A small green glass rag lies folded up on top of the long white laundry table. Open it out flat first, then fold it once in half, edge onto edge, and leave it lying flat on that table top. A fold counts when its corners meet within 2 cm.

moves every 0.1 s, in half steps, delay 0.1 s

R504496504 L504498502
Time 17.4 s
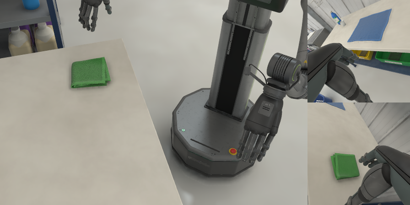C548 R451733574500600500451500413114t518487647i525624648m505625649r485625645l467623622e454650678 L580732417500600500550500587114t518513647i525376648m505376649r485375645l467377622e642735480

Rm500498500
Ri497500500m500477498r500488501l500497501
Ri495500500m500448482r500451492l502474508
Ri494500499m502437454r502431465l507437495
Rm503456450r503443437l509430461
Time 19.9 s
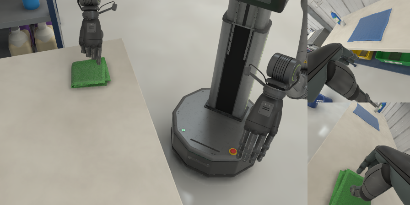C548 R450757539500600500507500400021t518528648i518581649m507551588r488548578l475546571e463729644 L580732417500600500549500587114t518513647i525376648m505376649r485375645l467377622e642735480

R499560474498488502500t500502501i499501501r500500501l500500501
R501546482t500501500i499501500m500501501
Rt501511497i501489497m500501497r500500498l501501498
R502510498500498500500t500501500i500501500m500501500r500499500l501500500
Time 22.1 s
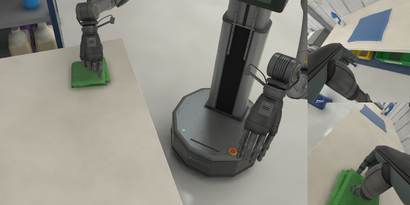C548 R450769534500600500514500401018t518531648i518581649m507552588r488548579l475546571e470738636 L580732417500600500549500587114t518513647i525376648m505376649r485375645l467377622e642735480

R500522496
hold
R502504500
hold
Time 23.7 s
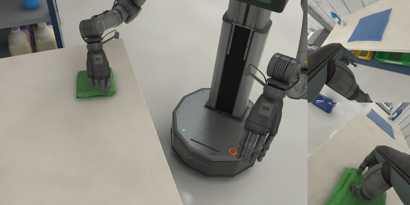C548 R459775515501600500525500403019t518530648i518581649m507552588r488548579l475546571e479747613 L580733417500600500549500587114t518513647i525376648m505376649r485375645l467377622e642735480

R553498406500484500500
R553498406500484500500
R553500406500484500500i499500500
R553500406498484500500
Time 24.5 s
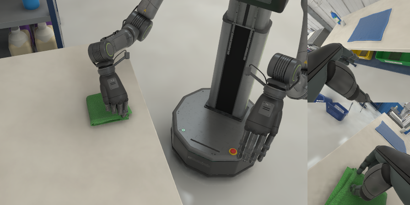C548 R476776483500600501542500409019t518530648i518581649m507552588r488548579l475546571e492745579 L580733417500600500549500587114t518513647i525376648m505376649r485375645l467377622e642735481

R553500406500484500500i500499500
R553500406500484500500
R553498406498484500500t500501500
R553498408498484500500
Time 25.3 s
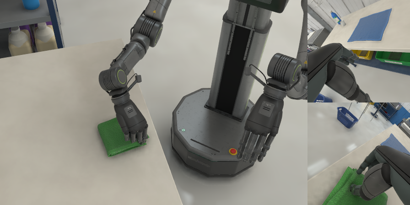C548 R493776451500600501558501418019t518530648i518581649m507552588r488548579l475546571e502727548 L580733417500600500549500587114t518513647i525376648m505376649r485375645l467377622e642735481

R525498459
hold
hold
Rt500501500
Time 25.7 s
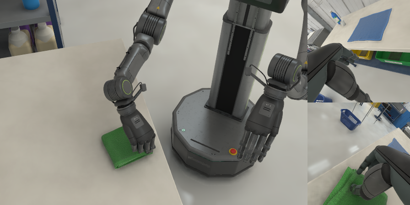C548 R498776442499600501562501422018t518531648i518580649m507552588r488548579l475546571e505717539 L580733417500600500549500587114t518513647i525376648m505376649r485375645l467377622e642735481

hold
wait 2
Rt500502500i500501501
R500496504t500505500i500498501
Rt500506500i500495500
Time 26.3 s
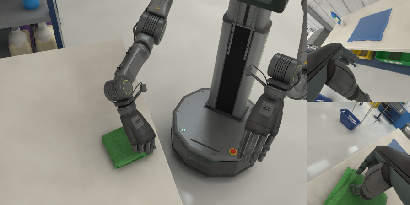C548 R498776442499600501562501422018t518531648i518581649m507552588r488548579l475546571e505717539 L580733417500600500549500587114t518513647i525376648m505376649r485375645l467377622e642735481

Rt500506500i501493500
R502498504t500506500i501493500
Rt500506500i501493500
Rt500507499i501493499
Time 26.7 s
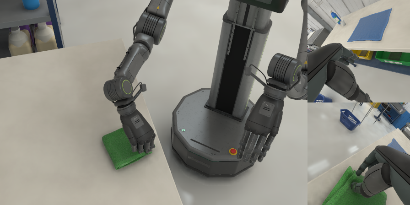C548 R498776442499600501562501422010t518536649i519575650m507552588r488548579l475546571e505717539 L580733417500600500549500587114t518513647i525376648m505376649r485375645l467377622e642735481

Rt500507499i501492499
Rt500508499i500493499
Rt500502499i500493499
Rt500508498i501492498
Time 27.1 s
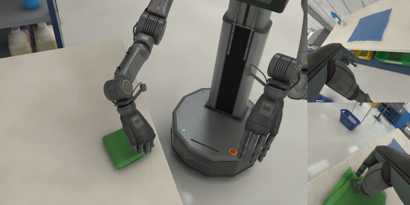C548 R498776442499600501562501422004t518540649i519571650m507552588r488548579l475546571e505717539 L580733417500600500549500587114t518513647i525376648m505376649r485375645l467377622e642735481

Rt501519494i503481494m500500497r500501497l500500497
Rt503529489i505473488m500500496r500500496
Rt503531488i505471487m500500496l501500497
Ri505472487m500500496r500500497l501501497
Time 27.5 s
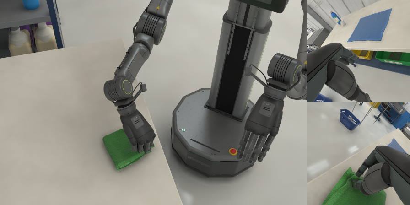C548 R498776442499600501562501422000t518543648i520567650m507552585r488548576l475546568e505717539 L580733417500600500549500587114t518513647i525376648m505376649r485375645l467377622e642735481

Rm500500496r500500497l501501497
Ri504472487m500500496r500500497l500501497
Rm500500496r500501497l500500497
Rm500500496r500501497l500501497
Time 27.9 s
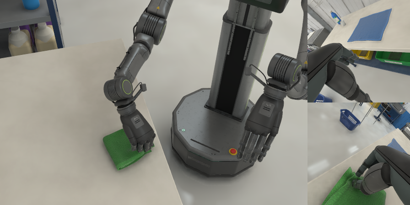C548 R498776442499600501562501421000t518543648i519567650m508552580r489548572l475548565e505717539 L580733417500600500549500587114t518513647i525376648m505376649r485375645l467377622e642735481

Rr500501497l500501497
R498486506498502498500m500501497r499501497
R492466508498506498500l500501498
R482446509498514498500r499501498l500501499
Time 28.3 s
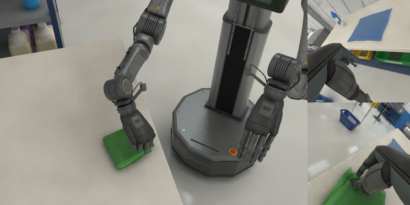C548 R498775442500600500562500421000t518543648i519567650m508553576r488549568l474549561e505717539 L580733417500600500549500587114t518513647i525376648m505376649r485375645l467377622e642735481

R468434509498522500500r500502499
R458432511500528500500r500502499
R454440511500530500500
R460454511500526498500
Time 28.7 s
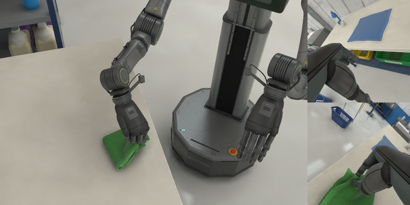C548 R492765443500600500551500414000t517543648i519567650m508553575r488551567l474550561e502720543 L580733417500600500549500587114t518513647i525376648m505376649r485375645l467377622e642735481

hold
hold
hold
hold
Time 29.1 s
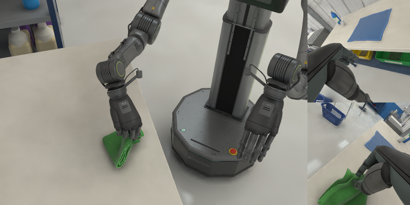C548 R488761443501600500543499410000t516543648i519567650m508553575r488551567l474550561e500720544 L580733417500600500549500587114t518513647i525376648m505376649r485375645l467377622e642735481

hold
hold
R500498504
R498498504
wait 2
R500496504
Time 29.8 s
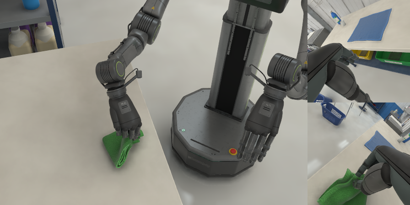C548 R488761444501600500543499410000t516543648i519567650m508553575r488551567l474550561e499720545 L580733417500600500549500587114t518513647i525376648m505376649r485375645l467377622e642735481

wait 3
R516514501500492502500
R532530499500482502500
R546546497500476502500
R550552498500474502500
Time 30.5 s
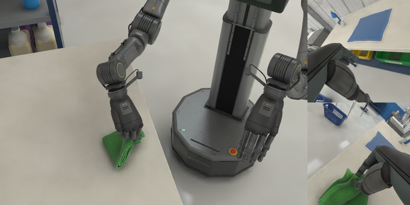C548 R489763443500600500547500412000t516543648i519567650m508553575r488551567l474550561e500720544 L580733417500600500549500587114t518513647i525376648m505376649r485375645l467377622e642735481

R548552500500476500500
R540548503500480500500
R526532507
R514516506
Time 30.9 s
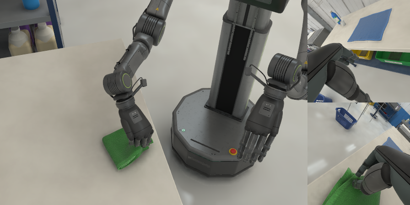C548 R497772443500600500558500419000t517543648i519567650m508553575r488551567l474550561e505720542 L580733417500600500549500587114t518513647i525376648m505376649r485375645l467377622e642735481

hold
R502500504
hold
hold
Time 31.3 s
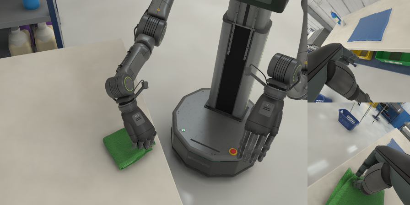C548 R499774443500600500560500420000t518543648i519567650m508553575r488551567l474550561e506720542 L580733417500600500550500587114t518513647i525376648m505376649r485375645l467377622e642735481

Rt503526490i505475489m500500501r500500501l500500501
Rt502512495i502489495m500499505r500497503l501498503
Rt501495499i500506499m500496508r500499506l501497506
Rt500489500i499511500m500499506r500498506l501498508
Rt500488500i499512500m500500503r500499504
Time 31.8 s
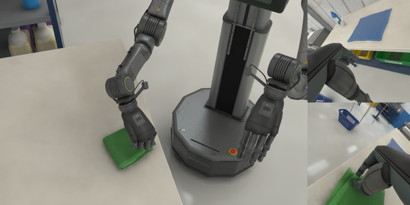C548 R499774443500600500560500420001t518542648i519569649m508552580r488549570l474547564e506720541 L580733417500600500549500587114t518513647i525376648m505376649r485375645l467377622e642735481

Rt500491500i499509500m500500503r500500502l500500504
Rt500497500i499502500m500499504r500500502
Rt500501500i500499500m500500503r500500502
Rt500505500i500497500m500501503r500499503
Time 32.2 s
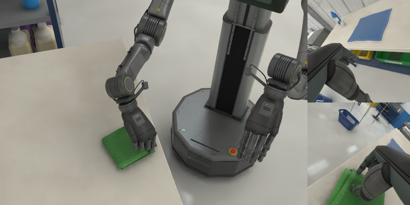C548 R499774443500600500560500420018t518530648i518581649m508551585r488549575l474547570e506720541 L580733417500600500549500587114t518513647i525376648m505376649r485375645l467377622e642735481

Rt501509499i501494499m500501499r500500501l501500498
Rt501511498i501491498m500500496r500500497l501501497
Rt501507498i501494498
Rt500502500i500498500m500500496r500500497l501501497
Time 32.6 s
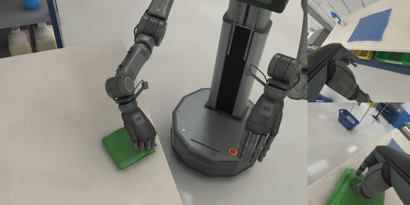C548 R499774443500600500560500420006t519539647i519575648m508551585r488548576l475547569e506720541 L580733417500600500549500587114t518513647i525376648m505376649r485375645l467377622e642735481

Rt499498501i499502501m500500496r500500497l500500497
Rt499497501i499503501m500501497r500501497l500500497
Rm500501500r500501499l500500499
Rm499500502r500501501l500500501
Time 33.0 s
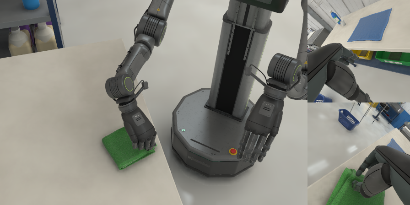C548 R499774443500600500560500420006t518539647i518575648m508552580r488549571l474548565e506720542 L580733417500600500549500587114t518513647i525376648m505376649r485375645l467377622e642735481

Rm499500503r500500503l500500502
Rt500499501m500500503l501499503
Rm500500503r500499503
Rm500500503
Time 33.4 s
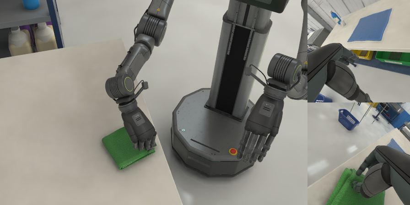C548 R499774443500600500560500420008t518538648i518576649m508552584r489548575l475547568e506720541 L580733417500600500549500587114t518513647i525376648m505376649r485375645l467377622e642735481

Rl500500501
Rt500499500m500500502r500500501l500500501
Rl500500501
Ri500501500r500500501
R498500508500504500500t500498500l500500501
R496504510500508500500t500495500i500503500m500500502r500500502l500500501
R496504510500508500500t500493500i499504500l500500502
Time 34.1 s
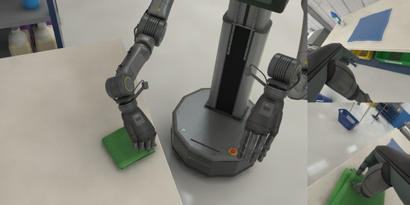C548 R499775443500600500559500420010t518537648i518577649m508551587r489548577l474547570e506721542 L580733417500600500549500587114t518513647i525376648m505376649r485375645l467377622e642735481

hold
Rt500495500
hold
hold
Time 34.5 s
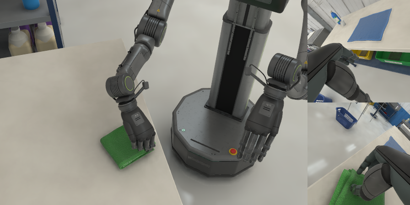C548 R498775444500600500557500418018t518530648i518580649m508551588r489548578l474547571e506722543 L580733417500600500549500587114t518513647i525376648m505376649r485375645l467377622e642735481

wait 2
Rt501508499i501493499m500500499r500500499l501500498
Rt502518496i503484496m500500496r500500496l501500497
Rt503527492i504476492
Rt502523493i503480493m500500496r499500496l501500497
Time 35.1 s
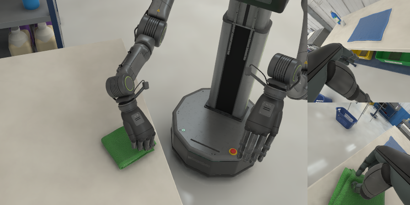C548 R498775444500600500557500418001t519541645i520569646m508551585r489548576l475547569e506722543 L580733417500600500549500587114t518513647i525376648m505376649r485375645l467377622e642735481

Ri502485494m500500496r499500497l501501497
Rt502517494i502485495m500500496r500500497l501501497
Rt503519493i503484494m500500496r500501497l500500497
Rt503520493i503484494m500500496r500501497l500500497
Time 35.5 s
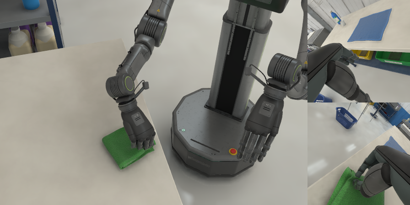C548 R498775444500600500557500418000t518544646i520565646m508552581r488548572l475548565e506722543 L580733417500600500549500587114t518513647i525376648m505376649r485375645l467377622e642735481

Rt503521492i503483493m500500496r500501497
Ri502482493m500501497r500501497l500501498
R500494504500502500500t503522492l500501498
R492480506500506500500i503482493m500502498r499501498
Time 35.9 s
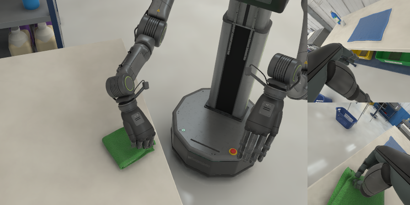C548 R498775444500600500557500418000t517544646i520564646m508552576r488549568l474548562e506722543 L580733417500600500549500587114t518513647i525376648m505376649r485375645l467377622e642735481

R486462508500512500500t503523491i503481492r499502499l500501499
R480450507498514500500t504524491i504480492
R480448507498514498500r500501499
R486462506500510498500i503480491r500501499
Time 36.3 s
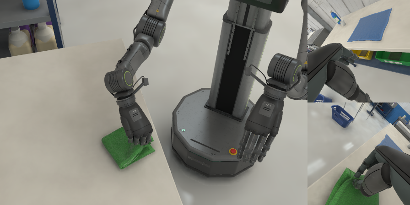C548 R496770444500600500552500414000t518545646i526564647m508554574r488551567l474549561e505724544 L580733417500600500549500587114t518513647i525376648m505376649r485375645l467377622e642735481

Rt502523491i494481491
R498490502500502500500
Ri497480490
hold
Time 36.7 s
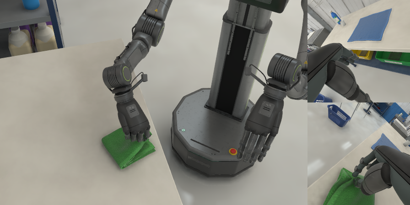C548 R494766444500600500549500413000t516548646i528563648m508554574r488551566l474549561e503723545 L580733417500600500549500587114t518513647i525376648m505376649r485375645l467377622e642735481

Rt506522491i499478490
hold
hold
Rt508523491i502477489
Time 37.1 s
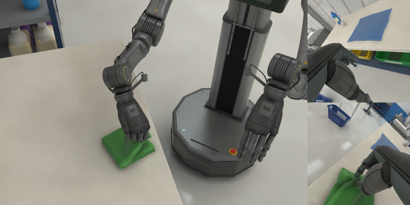C548 R494766444500600500549500413000t513548646i523564648m508554574r488551566l474549561e503723545 L580733417500600500549500587114t518513647i525376648m505376649r485375645l467377622e642735481

hold
Lm500501500
Li498500500m500514501r500508501l500501501
Li496500500m500551484r500538497l502521507
